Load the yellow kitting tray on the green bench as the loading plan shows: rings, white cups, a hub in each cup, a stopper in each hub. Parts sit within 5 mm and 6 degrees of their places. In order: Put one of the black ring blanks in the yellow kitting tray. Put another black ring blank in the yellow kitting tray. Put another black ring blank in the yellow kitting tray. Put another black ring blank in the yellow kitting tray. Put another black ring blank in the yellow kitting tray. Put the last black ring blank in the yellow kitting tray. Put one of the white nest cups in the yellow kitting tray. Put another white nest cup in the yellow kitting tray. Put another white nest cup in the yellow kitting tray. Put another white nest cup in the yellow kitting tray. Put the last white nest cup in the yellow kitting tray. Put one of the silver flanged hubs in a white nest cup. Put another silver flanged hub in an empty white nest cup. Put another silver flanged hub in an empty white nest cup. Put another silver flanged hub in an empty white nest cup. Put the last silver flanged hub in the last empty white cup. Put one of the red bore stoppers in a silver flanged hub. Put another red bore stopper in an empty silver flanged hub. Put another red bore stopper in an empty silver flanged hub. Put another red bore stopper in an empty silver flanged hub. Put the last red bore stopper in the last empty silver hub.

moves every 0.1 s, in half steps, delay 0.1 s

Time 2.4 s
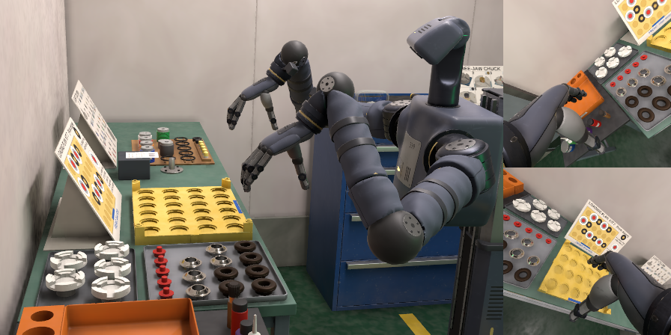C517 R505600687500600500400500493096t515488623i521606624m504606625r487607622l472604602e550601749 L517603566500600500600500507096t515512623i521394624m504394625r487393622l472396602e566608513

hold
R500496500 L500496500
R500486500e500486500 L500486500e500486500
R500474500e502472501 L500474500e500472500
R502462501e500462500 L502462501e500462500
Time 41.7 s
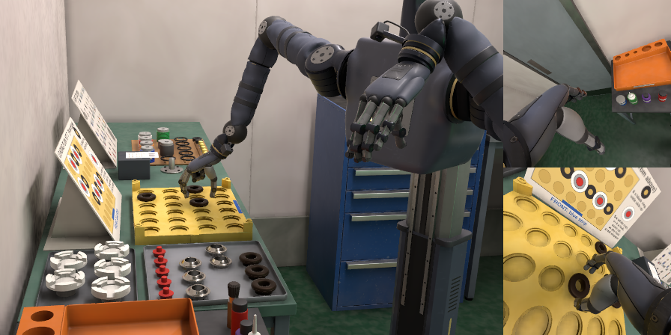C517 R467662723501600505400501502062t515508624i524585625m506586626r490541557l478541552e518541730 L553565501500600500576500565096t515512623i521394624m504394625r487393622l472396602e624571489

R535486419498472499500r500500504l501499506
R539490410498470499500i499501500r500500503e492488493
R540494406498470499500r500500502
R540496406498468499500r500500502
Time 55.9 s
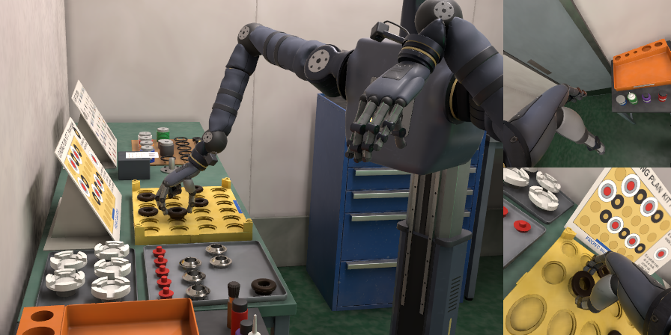C517 R453664688500600500402500482052t515513624i524580626m506581625r490542556l478542551e504546722 L553565501500600500576500565096t515512623i521394624m504394625r487393622l472396602e624571489

R500512500
R501510503t501512499i500495499m500495499r500501500
R502504501t500504500i500498500m500498500
Rt500499500i500501500m500501500r500499500
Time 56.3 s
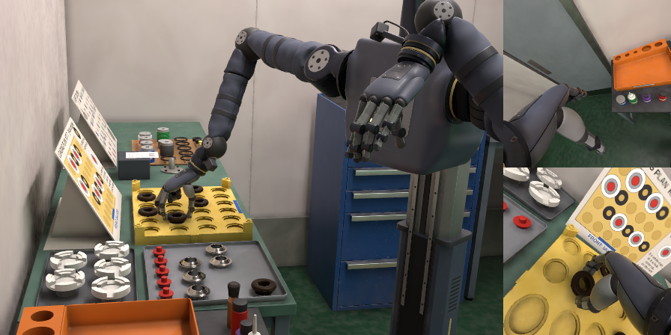C517 R453667688500600500402500482053t515513624i524580625m506581625r490542556l478542551e502549722 L553565501500600500576500565096t515512623i521394624m504394625r487393622l472396602e624571489

R500490500t500498500i500502500m500502500r500499500
R502484501t500497500i500503500m500503500
R503474499t500496500i500504500m500504500
R506466491500498500500r500500503l500499503
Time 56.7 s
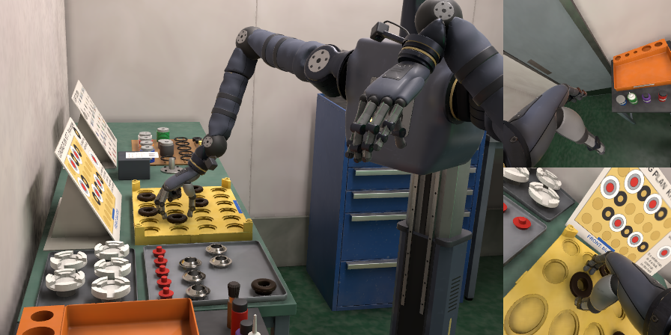C517 R453666688500600500402500482057t514511624i524583625m506583625r490542556l478542551e503548722 L553565501500600500576500565096t515512623i521394624m504394625r487393622l472396602e624571489

R516470461500492500500r500499503
R530482430500486500500i500502500m500501500r500499507l501498506
R541490409500482500500m500501500l500499504
R547494400500480500500l500500503
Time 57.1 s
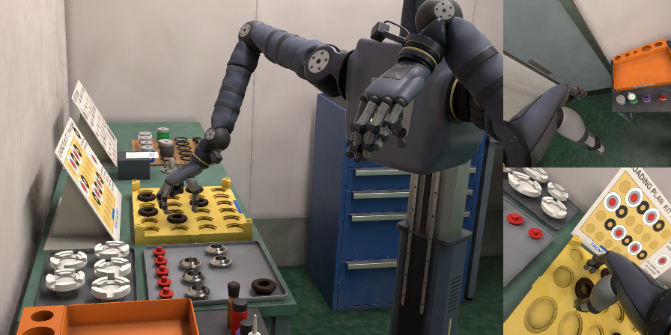C517 R457660680500600500403500477064t514507624i524586625m506586625r490541560l478540554e504544722 L553565501500600500576500565096t515512623i521394624m504394625r487393622l472396602e624571489

R551496402500480500500r500500502l500500502
R553498403500480500500r500500502
R553500403500478500500
R554500403500478500500r500500501l501500501
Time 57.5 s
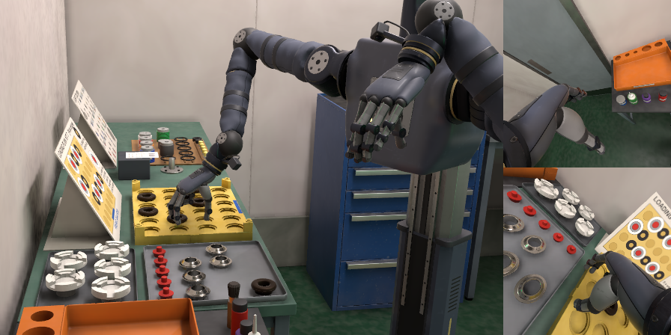C517 R468659658500600500407500462065t514507624i524587625m506587625r490540565l478539558e500550720 L553565501500600500576500565096t515512623i521394624m504394625r487393622l472396602e624571489

R556500404498480499500
R560500406498480499500
R562502406500478500500
R564502407500478500500
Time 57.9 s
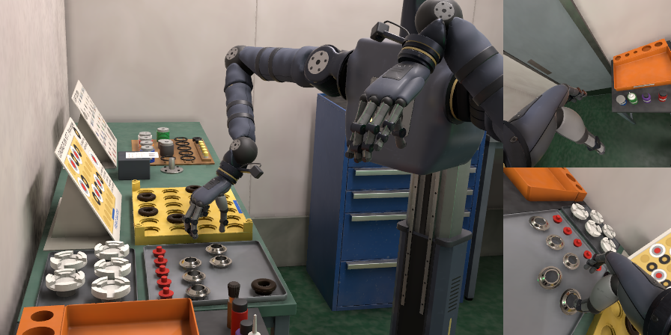C517 R480659637500600500415500448065t514507624i524587625m506587625r490540566l479539559e495563716 L553565501500600500576500565096t515512623i521394624m504394625r487393622l472396602e624571489

R565502410500480500500
R565504410500480500500e476580443
R568504411500480500500
R570506414500480500500
